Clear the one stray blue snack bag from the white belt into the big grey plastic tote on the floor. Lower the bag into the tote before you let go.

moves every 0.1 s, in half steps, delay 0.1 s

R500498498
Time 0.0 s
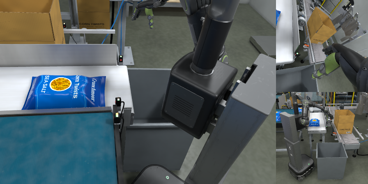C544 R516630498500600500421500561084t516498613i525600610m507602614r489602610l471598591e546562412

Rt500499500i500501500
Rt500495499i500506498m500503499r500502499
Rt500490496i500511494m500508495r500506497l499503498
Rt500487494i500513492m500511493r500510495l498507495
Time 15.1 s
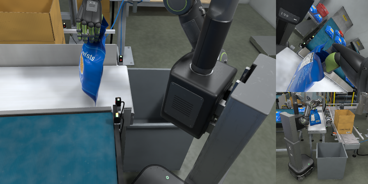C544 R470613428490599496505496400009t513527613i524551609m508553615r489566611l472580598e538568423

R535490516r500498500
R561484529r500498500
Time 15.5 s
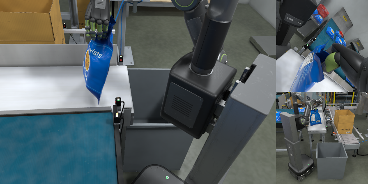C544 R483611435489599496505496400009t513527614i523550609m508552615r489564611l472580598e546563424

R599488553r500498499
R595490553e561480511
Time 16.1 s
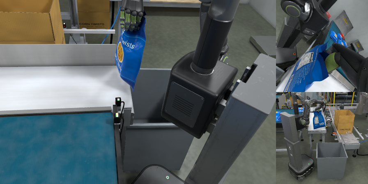C544 R510610451490599495502495400009t513527613i523550609m508553615r489563610l472580598e558558421

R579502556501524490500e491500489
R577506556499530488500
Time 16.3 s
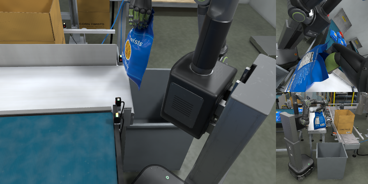C544 R517611456492600495495495400009t513527613i523550609m508553615r489563610l472580598e557558420

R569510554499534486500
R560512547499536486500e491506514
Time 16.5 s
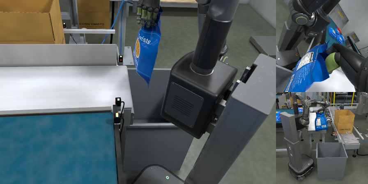C544 R526613464496600494479494403009t513527613i523550609m508553615r489563610l472580598e558558422

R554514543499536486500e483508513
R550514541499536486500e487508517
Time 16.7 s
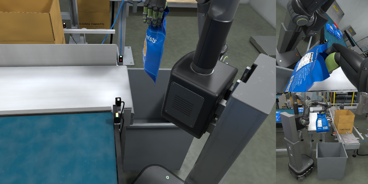C544 R532615468500600493466494406009t513527613i523550609m508553615r489563610l472580598e556559424

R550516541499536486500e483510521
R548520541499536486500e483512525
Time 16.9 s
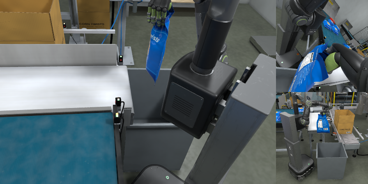C544 R536616472503600492456494411009t513527613i523550609m508553615r489564610l472580598e555560427

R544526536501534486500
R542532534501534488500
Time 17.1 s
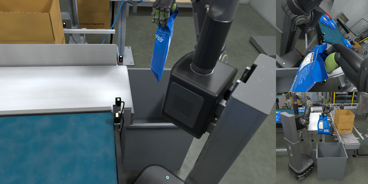C544 R541619476507599491444496417009t513527613i523550609m508553615r489564610l472580598e554561430

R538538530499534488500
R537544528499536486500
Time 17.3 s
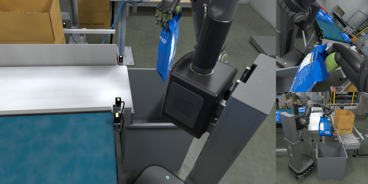C544 R547625481510599488432498427009t513527613i523550609m508553615r489564610l472580598e554562433

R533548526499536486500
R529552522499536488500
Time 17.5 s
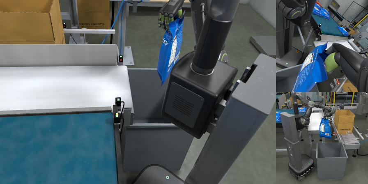C544 R549629483513598487425501434009t513527613i523551609m508553615r489564610l472580598e554564436

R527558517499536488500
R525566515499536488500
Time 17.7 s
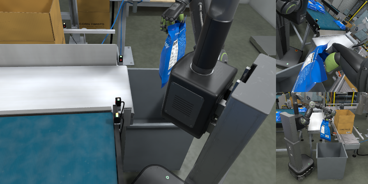C544 R553636485515598484416503445009t513527613i524551609m508553615r489564610l472580598e553566440

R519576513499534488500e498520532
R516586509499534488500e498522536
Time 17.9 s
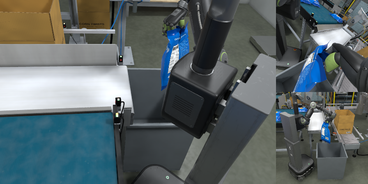C544 R555647487517596480409507459008t513528613i524551609m508553615r489564610l472580598e553568443

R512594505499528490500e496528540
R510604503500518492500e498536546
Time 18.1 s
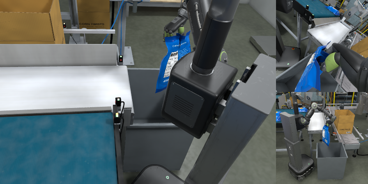C544 R556655487518596477406509467007t513528613i524551609m508553615r489564610l472580598e553571448

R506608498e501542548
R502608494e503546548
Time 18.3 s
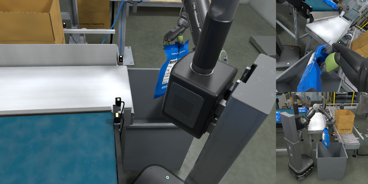C544 R557670488519595477405511469007t513529613i524551609m508553615r489564610l472580598e553575453

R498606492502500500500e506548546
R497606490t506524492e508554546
